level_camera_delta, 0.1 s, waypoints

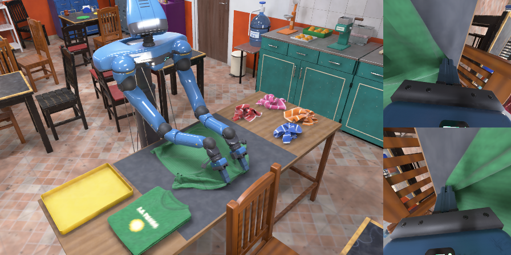R 156 1131 1154, 41 77 -49, -50 64 58, 3. L 273 1132 1248, 42 77 -49, 49 -64 -59, 2. Base. Camera 1981, -2 56 83, 100 3 0

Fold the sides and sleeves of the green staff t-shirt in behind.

R544516462483500485497 L543515463483500486498 B501500500
